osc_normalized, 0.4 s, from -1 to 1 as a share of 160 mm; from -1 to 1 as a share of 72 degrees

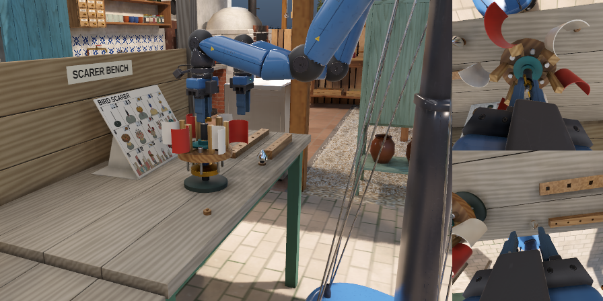R 478 -151 204, 0 0 -100, -14 -99 0, 44. L 563 80 219, 0 0 -100, 47 88 0, 17. Base. Camera 240 1270 464, 20 -94 -27, -98 -20 -2

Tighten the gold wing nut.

[0.000, 0.000, 0.000, 0.000, 0.000, 0.000, 0.07, -0.003, -0.005, -0.016, -0.003, -0.006, -0.146, 0.83, 0.000, 0.000, 0.000]
